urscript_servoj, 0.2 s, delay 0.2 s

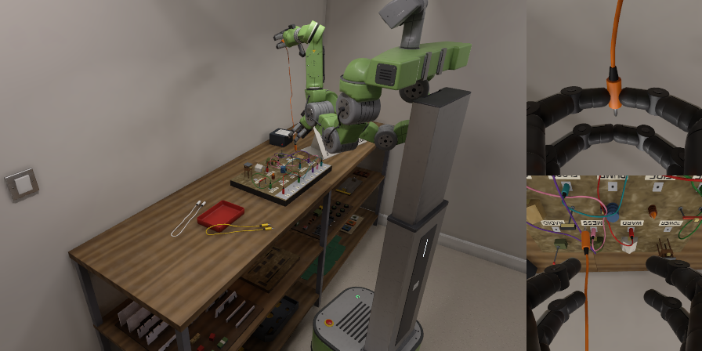R joints -27 -27 78 74 27 -110 -42, 532 -11 256, 56 12 -82, -21 98 0, 59, tips 18 -38 146, 18 37 146, -18 38 146, -18 -38 146. L joints -21 29 65 77 30 -111 -33, 628 16 701, 95 -25 -17, 18 92 -33, 6, tips 19 11 130, 18 -11 130, -18 -6 130, -18 6 130. Torso joints 822. Base. Camera -581 1256 921, 65 -60 -47, -68 -73 0
servoj([-0.4699, -0.4786, 1.3539, 1.3000, 0.4726, -1.9208, -0.7386]) # right
rq_move(136) # right
set_thumb([0.018, -0.038, 0.146]) # right
set_index([0.018, 0.037, 0.146]) # right
set_middle([-0.018, 0.038, 0.146]) # right
set_ring([-0.018, -0.038, 0.146]) # right
servoj([-0.3694, 0.5074, 1.1375, 1.3446, 0.5201, -1.9381, -0.5786]) # left
rq_move(243) # left
set_thumb([0.019, 0.011, 0.130]) # left
set_index([0.018, -0.011, 0.130]) # left
set_middle([-0.018, -0.006, 0.130]) # left
set_ring([-0.018, 0.006, 0.130]) # left
set_torso([0.822])
set_base([0.000, 0.000, 0.0000])

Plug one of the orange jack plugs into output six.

rq_move(135) # right
set_index([0.018, 0.038, 0.146]) # right
rq_move(255) # left
set_thumb([0.018, 0.007, 0.128]) # left
set_index([0.017, -0.005, 0.127]) # left
set_middle([-0.018, 0.000, 0.127]) # left
set_ring([-0.018, 0.001, 0.127]) # left
set_base([0.000, 0.000, 0.0003])
